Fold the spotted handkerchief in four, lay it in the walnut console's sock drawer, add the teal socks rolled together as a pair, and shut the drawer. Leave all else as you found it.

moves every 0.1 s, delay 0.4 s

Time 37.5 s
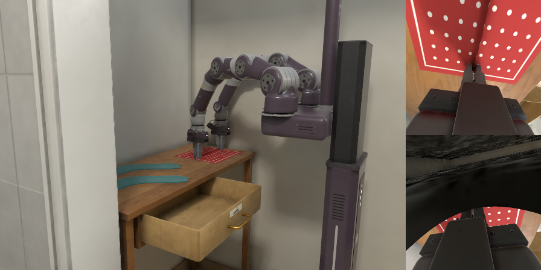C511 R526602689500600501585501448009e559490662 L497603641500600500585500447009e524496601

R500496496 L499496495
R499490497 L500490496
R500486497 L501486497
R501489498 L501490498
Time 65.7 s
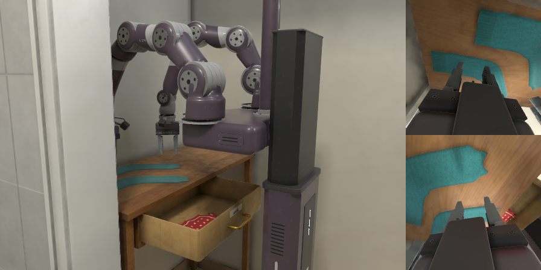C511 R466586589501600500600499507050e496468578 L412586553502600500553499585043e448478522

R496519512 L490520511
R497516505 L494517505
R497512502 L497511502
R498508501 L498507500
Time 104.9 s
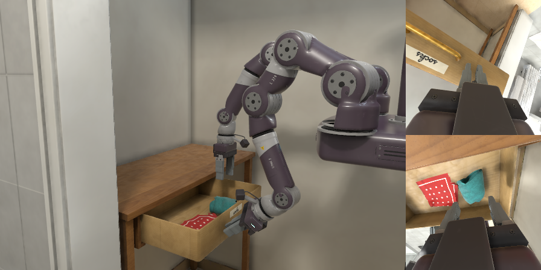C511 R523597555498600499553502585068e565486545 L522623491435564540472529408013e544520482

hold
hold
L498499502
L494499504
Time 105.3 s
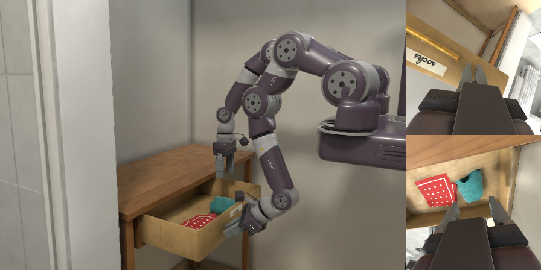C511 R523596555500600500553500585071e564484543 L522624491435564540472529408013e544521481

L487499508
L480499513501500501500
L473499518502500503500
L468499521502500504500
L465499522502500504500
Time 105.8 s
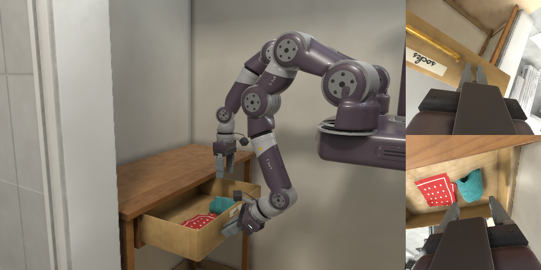C511 R523596555500600500553500585071e564484543 L520624493435565540472529408013e543521481

L463498523503500504500
L463498523503500505500
L464498523503500505500
L467498521503500504500
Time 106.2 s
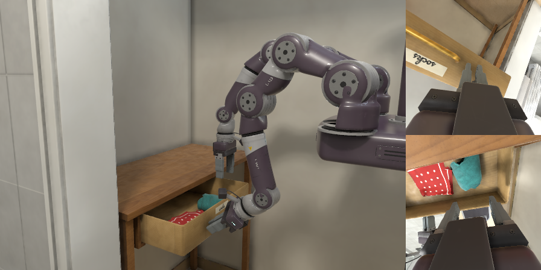C511 R523596555500600500553500585071e564484543 L507624501433561542471530409013e540520481

L469498520503500504500
L473498517502500504500
L478498514502500503500
L483498511502500503500
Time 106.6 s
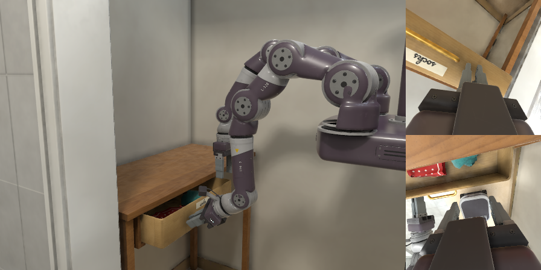C511 R523596555500600500553500585071e564484543 L491624511429555544469532411013e537523482

L487498508
L492498505501499502500
L495498503
L498498502
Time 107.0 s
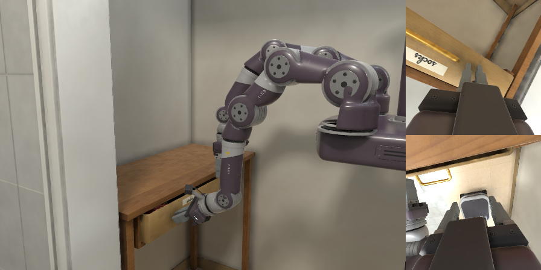C511 R523596555500600500553500585071e564484543 L479624519427550546467534412013e534527482

hold
hold
hold
hold
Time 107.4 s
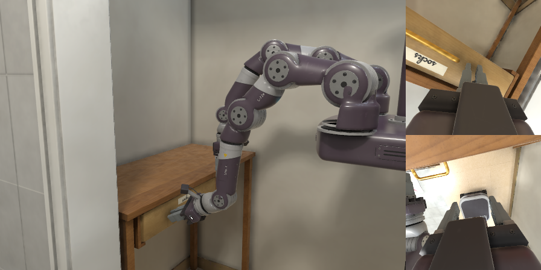C511 R523596555500600500553500585071e564484543 L476624521426548546467534412013e534530482

L499498501
L498498501
L498498502
L498498502
hold
L499498501
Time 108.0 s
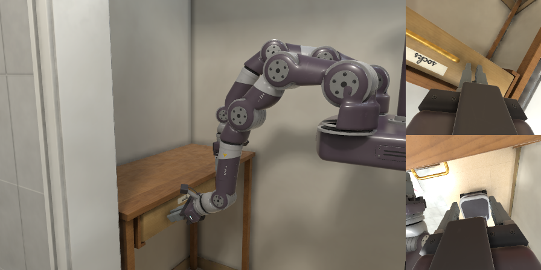C511 R523596555500600500553500585071e564484543 L475624521426548546467534412013e534530482

L498498502
L498498502
L497498502
L496498503
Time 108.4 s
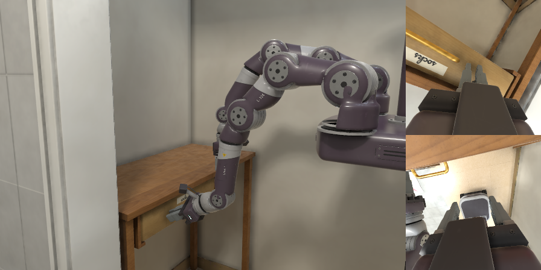C511 R523596555500600500553500585071e564484543 L475624522426548546467534412013e534530482

L500499500500500500500
hold
hold
hold
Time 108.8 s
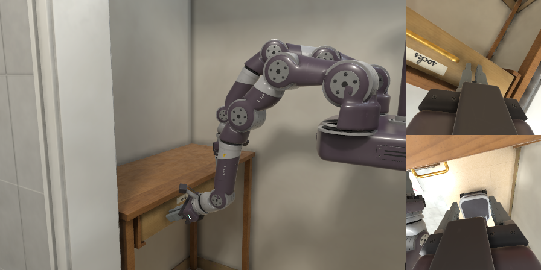C511 R523596555500600500553500585071e564484543 L474624522426548546467534412013e534530482

hold
hold
L505497498500500501505
L511496494500500501522
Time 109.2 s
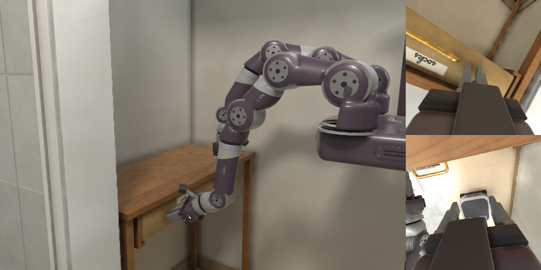C511 R523596555500600500553500585071e564484543 L474624522426548546467534412013e534530482

R502498499 L519496489500500500500
R504497498500500500507 L526494484500500499524
R507494496 L529490482
R511491493500500500518 L530488482501500500525
R515489491 L530486482
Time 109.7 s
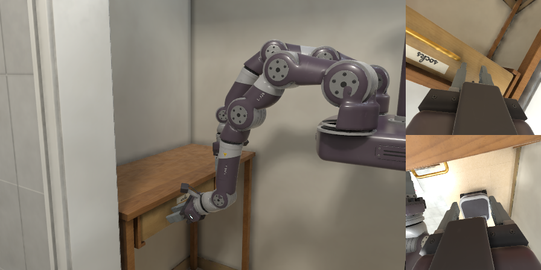C511 R523596555500600500553500585071e564484543 L476623521425548546467534412035e534529482

R516488490500500500505 L527485483500500500509
R513489492 L520488488
R509493494 L514492492
R505497497 L507496496
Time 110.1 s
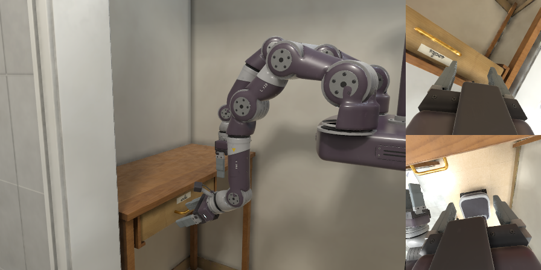C511 R526593552500600500553500585089e566479542 L490619512426548547467534412084e537521482

hold
L501499500
hold
hold
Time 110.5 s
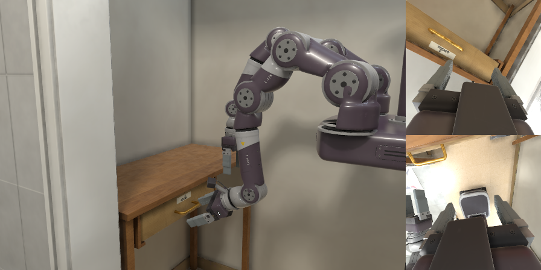C511 R531590549500600500553500585094e568474540 L497614507426548546467534412093e538517481

hold
hold
hold
hold
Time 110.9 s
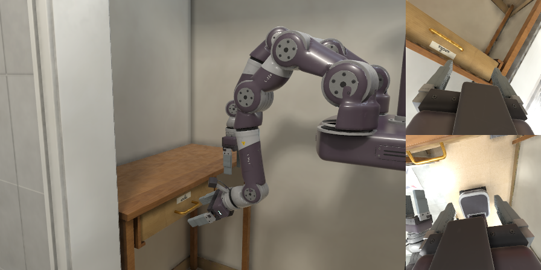C511 R531590549500600500553500585094e568474540 L497614507426548546467534412093e538517481

hold
hold
hold
hold
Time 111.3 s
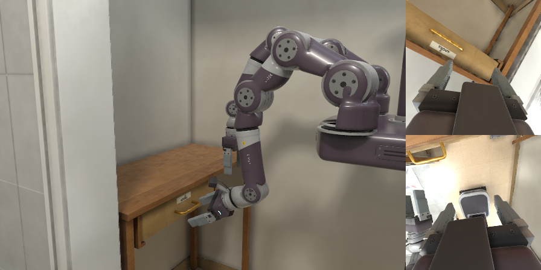C511 R531590549500600500553500585094e568474540 L497614507426548546467534412093e538517481

hold
hold
hold
hold
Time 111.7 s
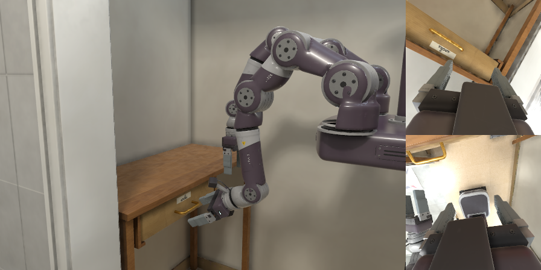C511 R531590549500600500553500585094e568474540 L497614507426548546467534412093e538517481

done
